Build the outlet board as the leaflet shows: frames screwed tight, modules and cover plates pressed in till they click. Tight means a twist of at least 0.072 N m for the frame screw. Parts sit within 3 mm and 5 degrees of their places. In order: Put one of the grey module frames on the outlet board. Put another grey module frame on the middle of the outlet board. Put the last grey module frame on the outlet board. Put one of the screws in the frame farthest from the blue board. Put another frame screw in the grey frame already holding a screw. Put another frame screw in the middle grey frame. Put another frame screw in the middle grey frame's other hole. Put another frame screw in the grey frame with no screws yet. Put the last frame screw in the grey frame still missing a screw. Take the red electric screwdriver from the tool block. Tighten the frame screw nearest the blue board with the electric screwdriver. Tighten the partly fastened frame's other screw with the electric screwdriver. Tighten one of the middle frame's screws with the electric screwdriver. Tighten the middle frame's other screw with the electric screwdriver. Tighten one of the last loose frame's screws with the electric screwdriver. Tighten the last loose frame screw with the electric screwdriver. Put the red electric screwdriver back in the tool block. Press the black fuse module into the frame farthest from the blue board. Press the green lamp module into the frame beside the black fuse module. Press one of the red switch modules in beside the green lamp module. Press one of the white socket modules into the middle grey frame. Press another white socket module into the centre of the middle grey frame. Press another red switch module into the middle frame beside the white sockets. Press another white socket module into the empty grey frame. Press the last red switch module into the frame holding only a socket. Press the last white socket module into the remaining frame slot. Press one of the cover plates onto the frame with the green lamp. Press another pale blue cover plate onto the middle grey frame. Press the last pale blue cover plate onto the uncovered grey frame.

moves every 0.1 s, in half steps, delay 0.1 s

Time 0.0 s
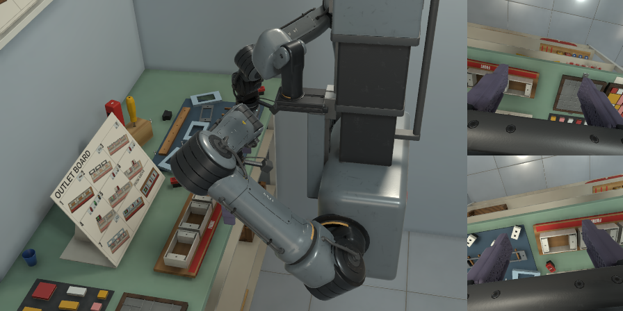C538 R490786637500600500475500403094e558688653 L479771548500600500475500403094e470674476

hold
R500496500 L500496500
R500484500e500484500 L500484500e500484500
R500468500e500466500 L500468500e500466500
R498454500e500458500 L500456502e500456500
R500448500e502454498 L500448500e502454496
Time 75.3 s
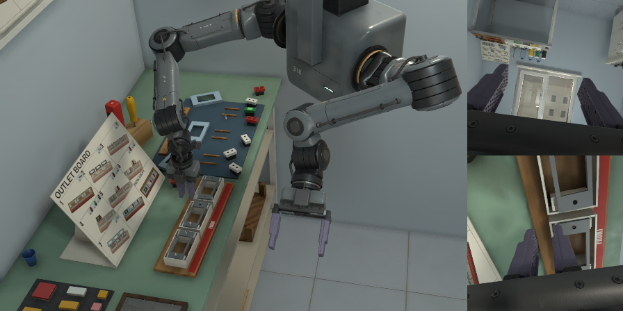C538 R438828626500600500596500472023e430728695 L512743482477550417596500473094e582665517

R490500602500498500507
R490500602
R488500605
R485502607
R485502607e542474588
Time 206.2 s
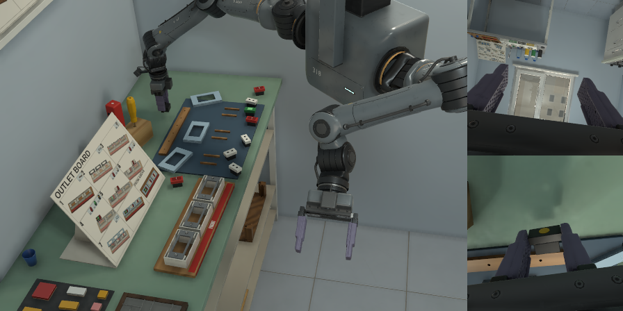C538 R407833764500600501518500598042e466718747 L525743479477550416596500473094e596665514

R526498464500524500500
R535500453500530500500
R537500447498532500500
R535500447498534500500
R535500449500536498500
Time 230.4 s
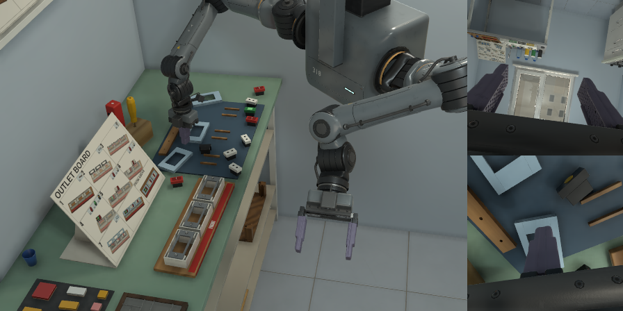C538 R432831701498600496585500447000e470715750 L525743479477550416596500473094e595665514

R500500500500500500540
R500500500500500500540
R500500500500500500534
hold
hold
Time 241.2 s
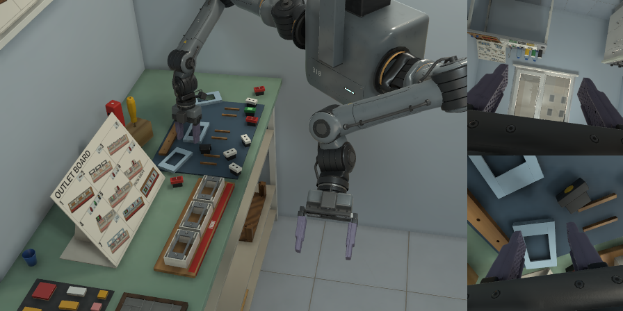C538 R435830703496599485589497454057e478713757 L525743478477550417596500473094e596665514

R523498516475478508500
R523496514473478507500
R524498518473478507500
R523498516475478508500
R521498512475478508500
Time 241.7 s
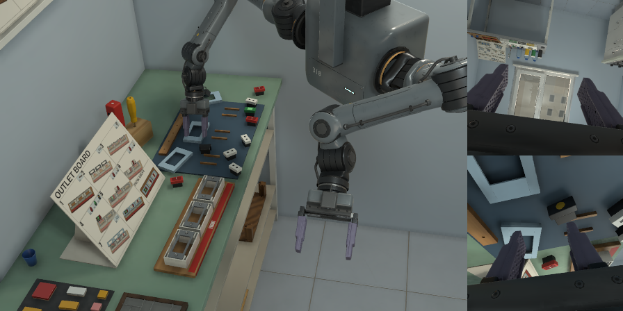C538 R441830708495592461597495476057e489710764 L525743479477550417596500473094e596665514

R519498512475478508500
R519498510475480506500
R518500506479482506500
R514510501487488505500
R514518497494494501500
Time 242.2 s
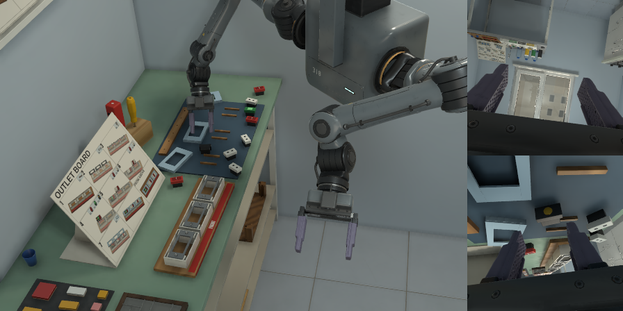C538 R447829711500579438600499499057e491709764 L525743479477550416596500473094e596665514

R508512497
hold
hold
hold
R499514488
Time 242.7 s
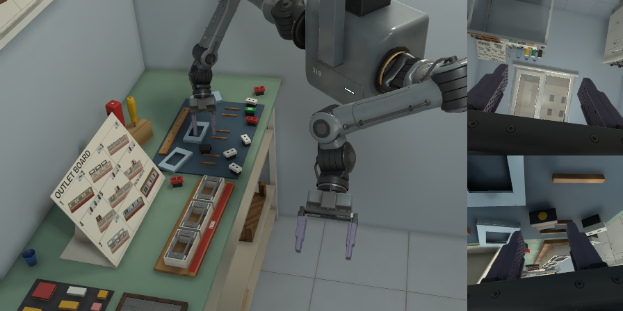C538 R449832711501577436600500502057e489710763 L525743479477550416596500473094e595665514

R496530476500498498500e460512480
R495532471e454514475
R499528474e464512480
R500524480
R502520482
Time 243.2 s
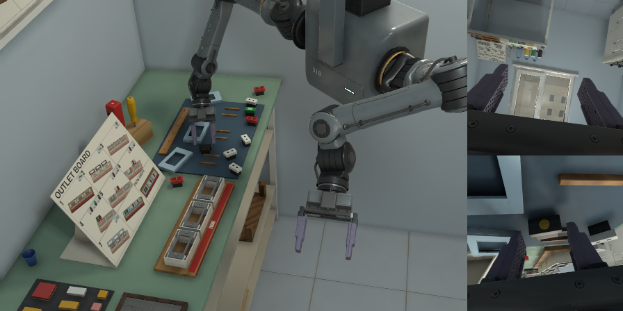C538 R449839705503577436600499503057e480713759 L525743479477550416596500473094e595665514

R499512488
R500508496
R502504498
R502502498
hold
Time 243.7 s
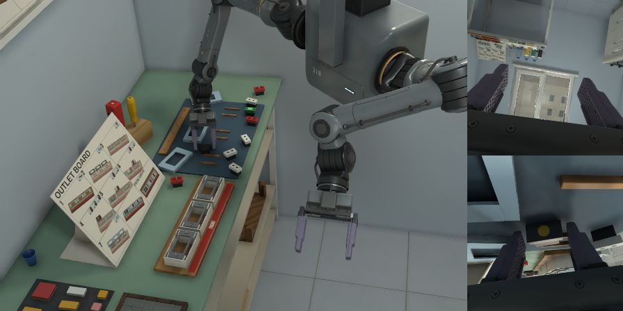C538 R449841703502577436600499502057e477715757 L525743479477550416596500473094e595665514

hold
R500500500500500500460
R500500500500500500460
R500500500500500500460
hold
R500500500500500500460
R500500500500500500490
R500496500500500500490
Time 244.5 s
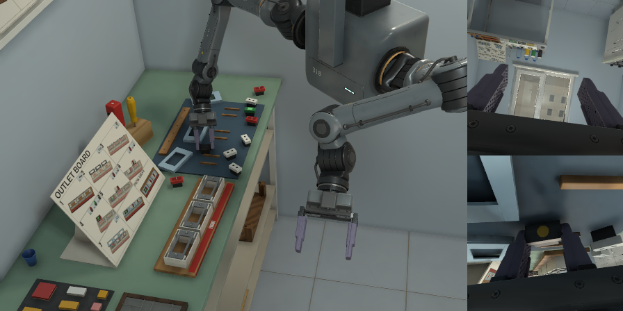C538 R449841702502577436600499502042e477715756 L525743479477550416596500473094e596665514

R500490502500500500490
R500478504
R501466506
R499464508
R499470508
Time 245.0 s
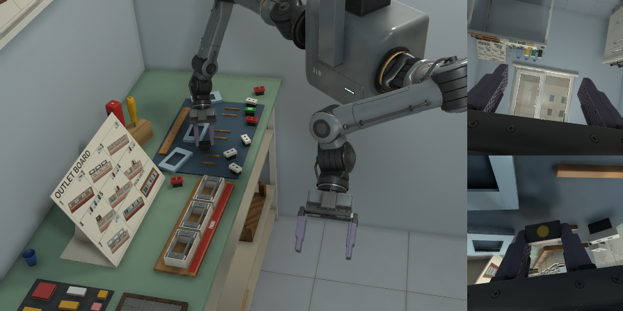C538 R449837703502577437600499502042e481712759 L525743478477550416596500473094e596665514

R500480504
hold
hold
hold
R498500500506500499500
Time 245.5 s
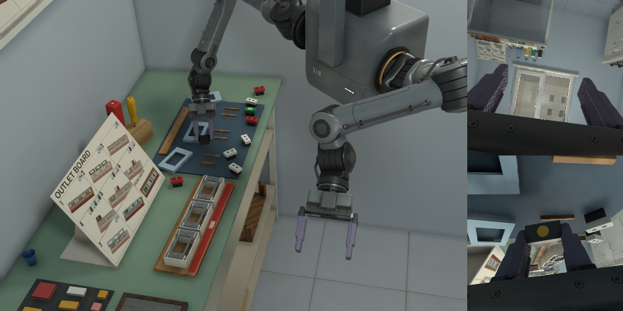C538 R449832704502577436600499502042e484710761 L525743479477550416596500473094e596665514

R498500498516502498500
R498500496524504496500
R498502496530504497500
R498504498534504497500
R498504496535504495500
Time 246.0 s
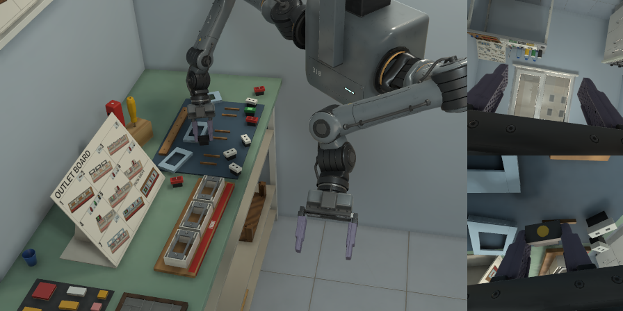C538 R448833704503587450600497500042e484709761 L525743479477550416596500473094e595665514

R499504494535506495500
R498502496535506495500
R500502498537504496500
R500502496537504496500
R498502496537504496500
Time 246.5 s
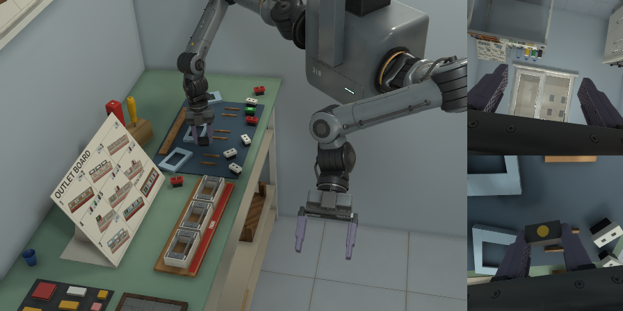C538 R448834703505599485600494493042e478712757 L525743479477550416596500473094e595665514

R498500496537504496500
R498500496535506495500
R500500498535506495500
R500500498537506496500
R500500498537504496500
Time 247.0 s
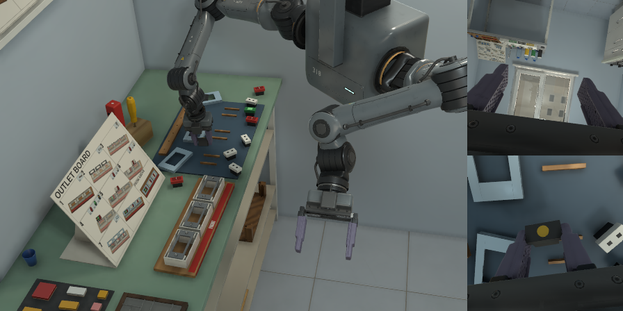C538 R448833702509598519599494486042e465720745 L525743479477550416596500473094e595665514

R502500498537504496500
R504502500537506496500e450524415
R504502498535506495500e442496396
R500498500535504495500e443480384
R498496504537504496500e455488381
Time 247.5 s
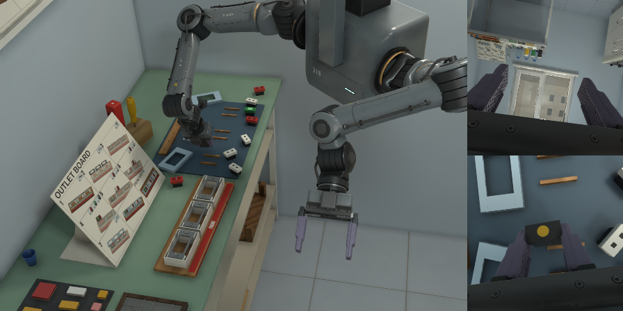C538 R449834702513587547598496480042e451726722 L525743479477550416596500473094e595665514

R501498508537506496500e468496380
R503504508532506497500e482508398
R503512510524504498500e494520423
R506522519514502497500e502524462
R508526523e503520490
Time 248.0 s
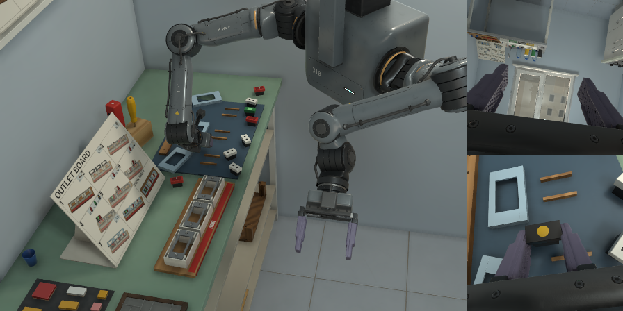C538 R449835705518568571597500475042e443726693 L525743478477550416596500473094e595665514

R504518517
hold
hold
hold
R502504500
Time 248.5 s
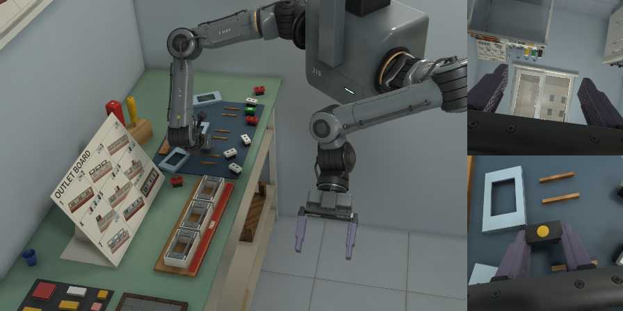C538 R450838707519567572597500475042e444729692 L525743478477550416596500473094e596665514

R502508498502500498500
R500508498504500498500
R500506498
R500504500
R500502500
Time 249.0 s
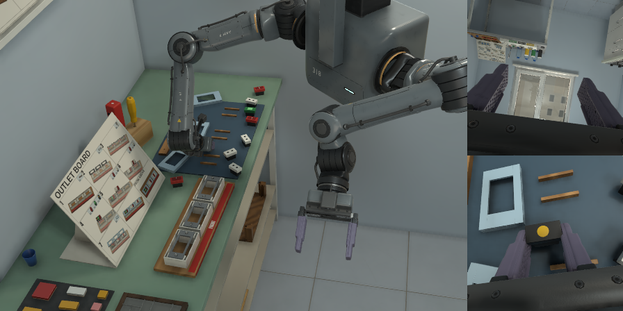C538 R450840707519566573597500475042e444731690 L525743478477550416596500473094e596665514

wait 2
R500502500
R500504500
R500504498
R500504498
hold
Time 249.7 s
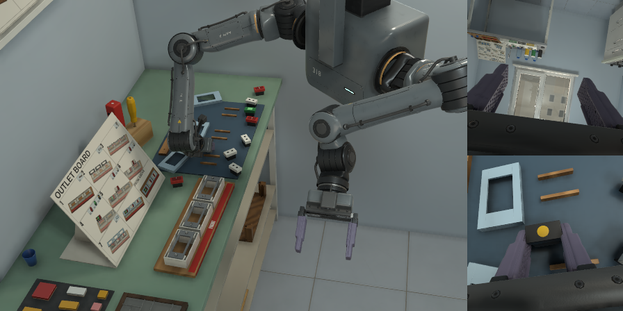C538 R450841707519566573597500475042e444731690 L525743479477550416596500473094e596665514

R502502500
R502502500
hold
hold
R500500500500500498515
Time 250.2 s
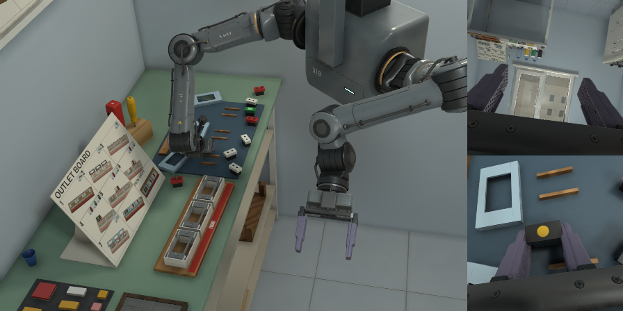C538 R450841707519566573597500475042e445732689 L525743479477550416596500473094e596665514

hold
hold
hold
hold
hold
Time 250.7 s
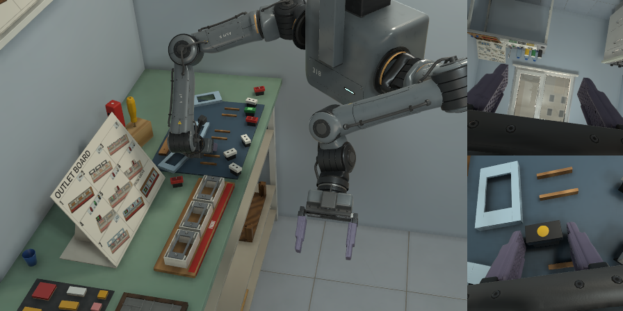C538 R450841707520565573597499475057e445732689 L525743479477550416596500473094e596665514

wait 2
R498494496
R497488492
R493478485
R494470481
R492464475e493468485
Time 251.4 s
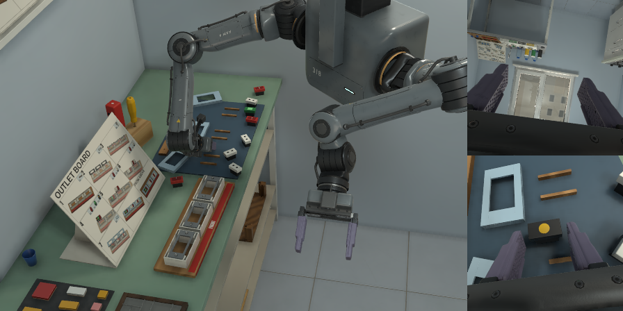C538 R449837704520566573597499475057e444730689 L525743479477550416596500473094e596665514

R491460471500500502500e492460477
R492468477487500505500e491454511
R497482490475500506500e496452562
R500492502469500507500e503458589
R502498502465500509500e512462602
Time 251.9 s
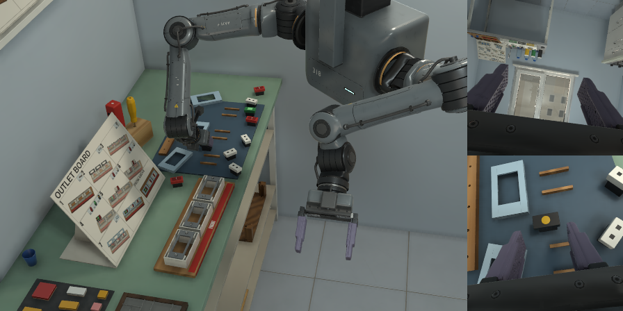C538 R448830699517573566597500475057e442719693 L525743478477550417596500473094e596665514

R504502504463500510500
R505504511463500508500e538492624
R505504515463500508500e555506634
R506502517465500511500e571512634
R506502517465500511500e582510625
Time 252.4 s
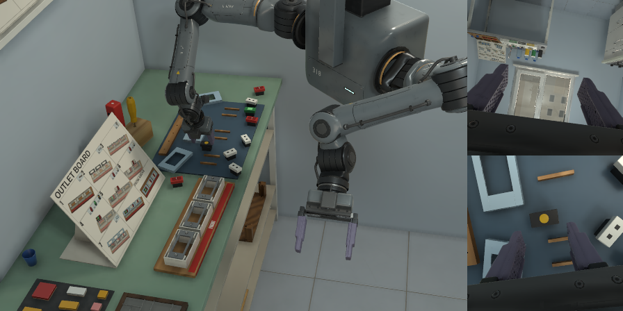C538 R449830701509594534597499475057e451714725 L525743479477550417596500473094e596665514

R504504519465500511500e590504611
R503504514465500509500
R501506510467500509500
R501510508477500506500
R503514510488500503500
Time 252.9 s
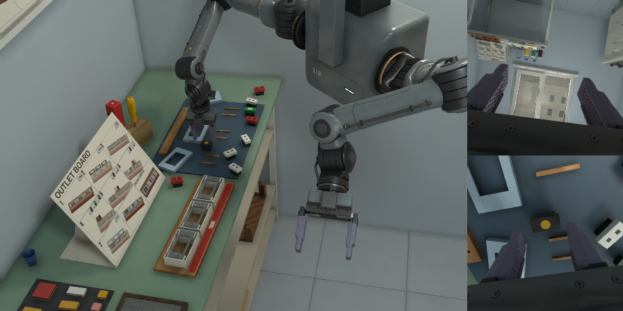C538 R449832705501600503597500475057e473715753 L525743479477550417596500473094e596665514

R501512506
hold
R500500500
hold
R500502500
R500510500
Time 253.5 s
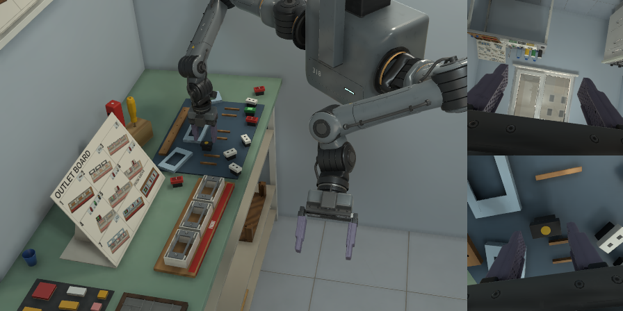C538 R450833706500600500597500475057e476715756 L525743479477550416596500473094e596665514

R502518500500498500500
R502520498
R502518498
R500514498
R500510500
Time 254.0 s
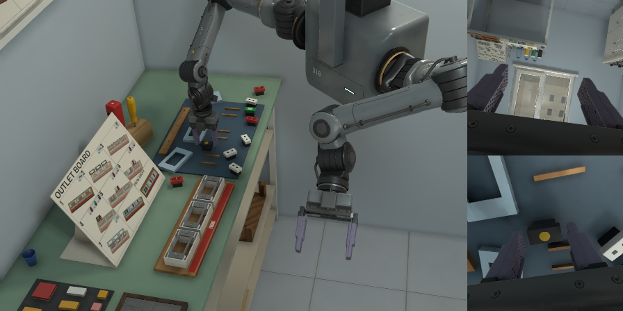C538 R450838706500600500597500476057e474715754 L525743478477550416596500473094e596665514

hold
R500502500
R500502500500500500460
R500500500500500500460
R500500500500500500460
R500500500
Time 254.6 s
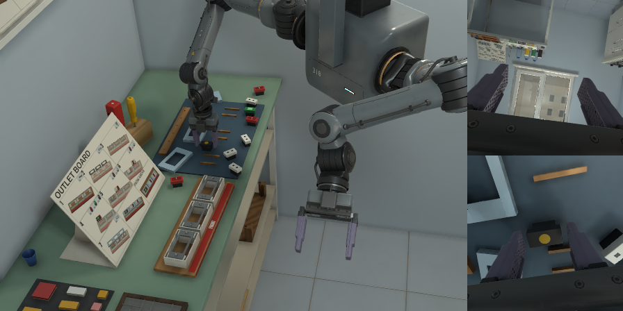C538 R450839706500600500597500476057e473716753 L525743479477550416596500473094e596665514

hold
R500500500500500500460
R500500500500500500490
R500500500500500500490
R500498500500500500490
R500492500
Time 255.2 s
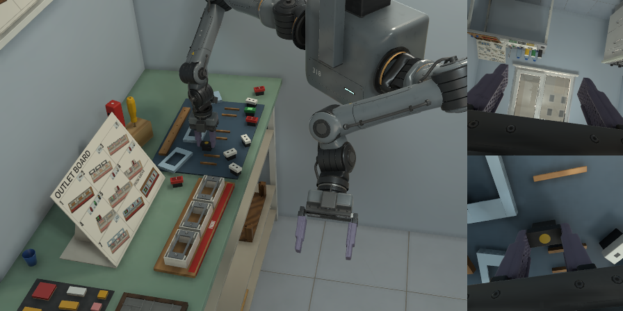C538 R450839706500600500597500476042e473716753 L525743479477550416596500473094e596665514

R500484500
R502472502
R502464502
R500466500
R498474500
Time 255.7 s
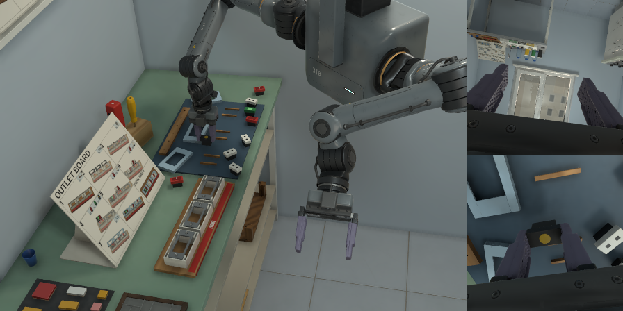C538 R450833707500600500597500476042e477714756 L525743479477550417596500473094e596665514

R500486500
hold
hold
hold
R497478492
R494460477
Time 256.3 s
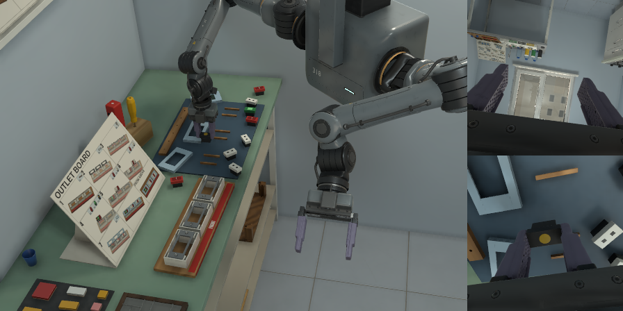C538 R450830706500600500597500476042e479714757 L525743479477550416596500473094e596665514

R491466447
R490482415500502500500
R488492400
R488498400
R486500400
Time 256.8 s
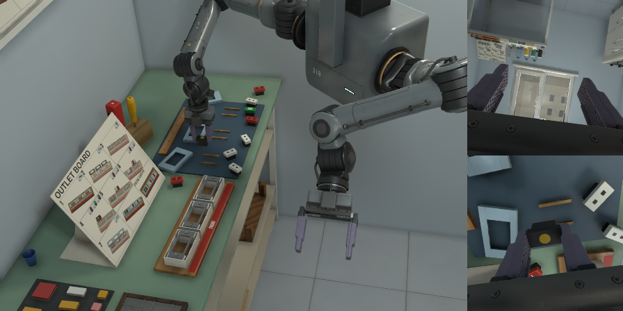C538 R448823689500600500597500475042e468714749 L525743478477550416596500473094e595665514

R486500398500502500500
R488502396
R488502396
R488500396
R488498396500502500500
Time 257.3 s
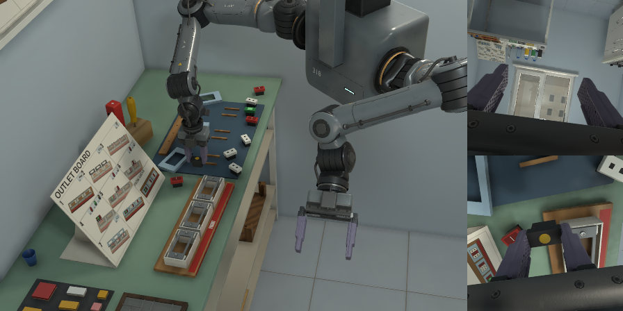C538 R445823661500600500597500474042e451717725 L525743479477550416596500474094e595665514

R488498398
R488500398
R488498400
R488496400498502502500
R486498400
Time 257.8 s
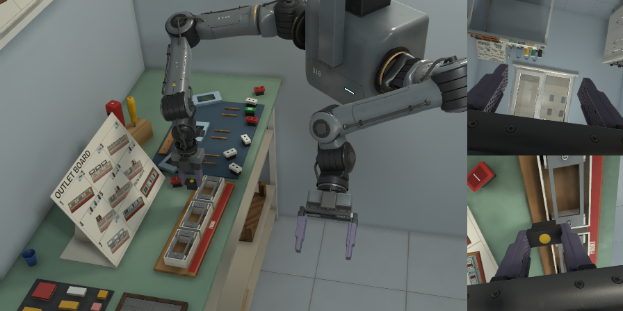C538 R442823635500600500596500473042e443721698 L525743479477550416596500474094e595665514

R488500398
R488502398500500500500e508504398
R486500396500502500500e515500391
R486498396
R488500400
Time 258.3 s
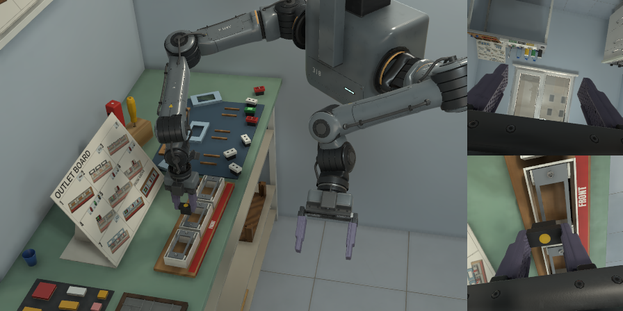C538 R438823603500600500596500472042e444722670 L525743479477550416596500473094e595665514

R489500404
R491502413
R492510437
R493520465500502502500
R495516485
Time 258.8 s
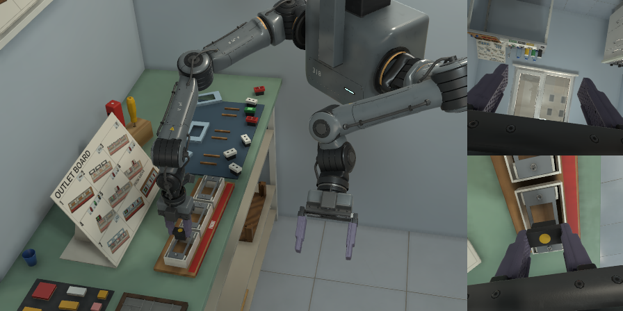C538 R435823579500600500596500472042e455725644 L525743478477550416596500474094e595665514

hold
hold
hold
hold
hold
R497502490500500498500
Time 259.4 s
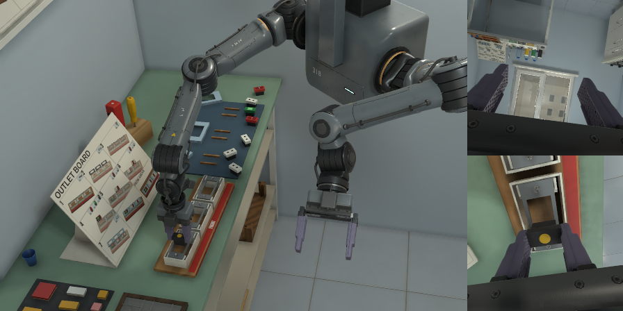C538 R435825577499600500596500471042e457727641 L525743479477550416596500473094e596665514

R494506479
R496508480502498498500
R497510488
R497510494
R498512500
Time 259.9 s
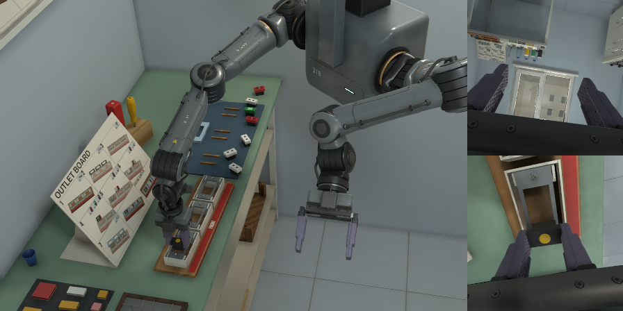C538 R434827573501600501596499472042e464729633 L525743478477550416596500473094e596665514

R498512500
R500512498
R502514498
R502514498
R502516498498500500500
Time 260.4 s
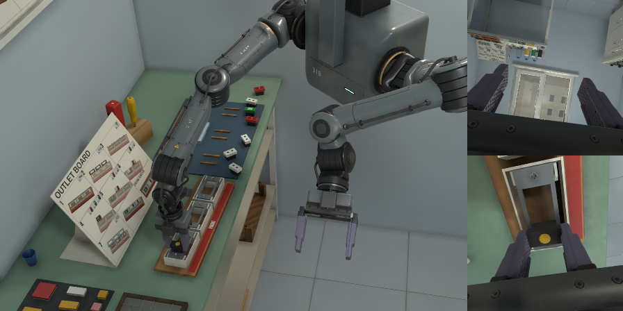C538 R433830573501600501596500471042e466731631 L525743479477550416596500473094e596665514

R502516500
R502516500
R504518500
hold
hold
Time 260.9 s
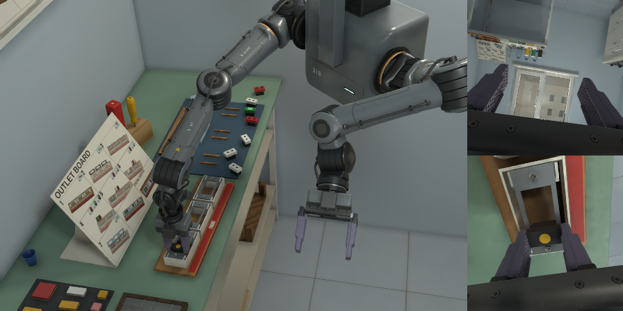C538 R433833573501600501596500471042e467733631 L525743479477550416596500473094e596665514

R502504498
R502500498
hold
hold
R502500498500500498514
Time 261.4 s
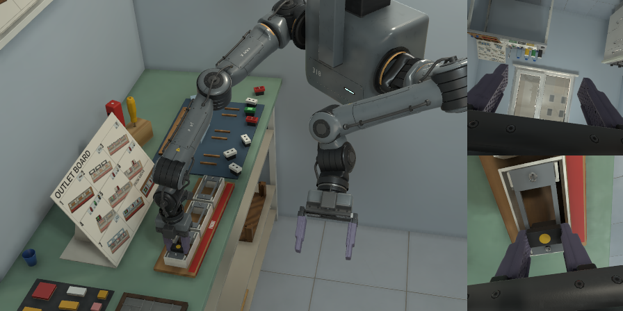C538 R433833573500600501596500471042e467733631 L525743479477550416596500473094e596665514

R502500498500500498510
hold
hold
hold
hold
hold
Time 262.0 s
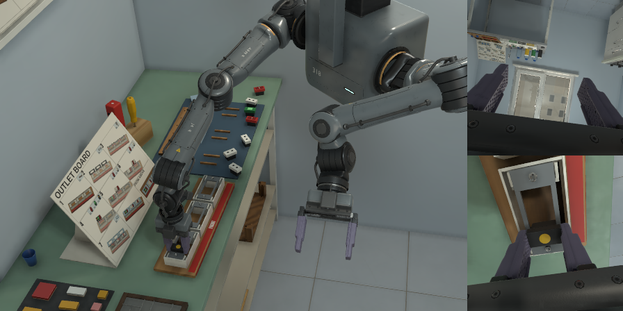C538 R433833573501600501596500471043e468733630 L525743479477550416596500473094e596665514

hold
hold
hold
hold
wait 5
R500480502
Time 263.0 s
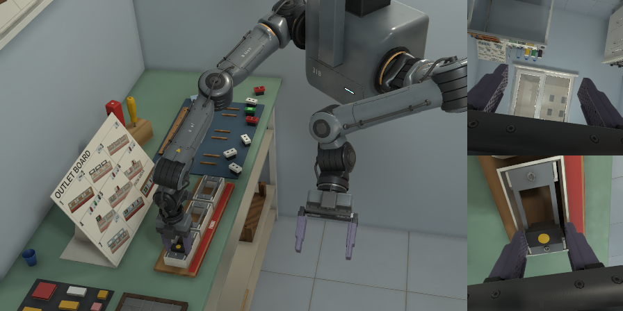C538 R433833573501600501596499471052e468733630 L525743479477550416596500473094e596665514

R500462502
R496458500
R500468498
R500482498
hold
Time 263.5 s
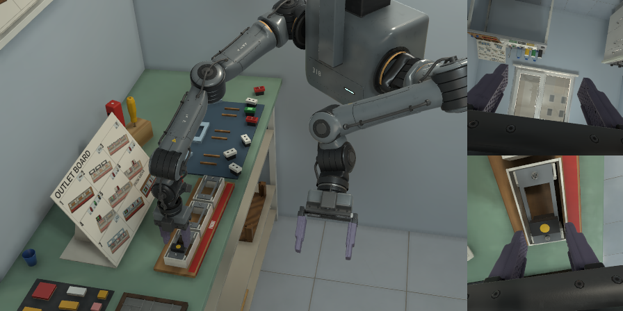C538 R433826573501600501596499471052e463728634 L525743479477550416596500473094e596665514

hold
hold
hold
B499501500
B494508500
R502500500 B486521500
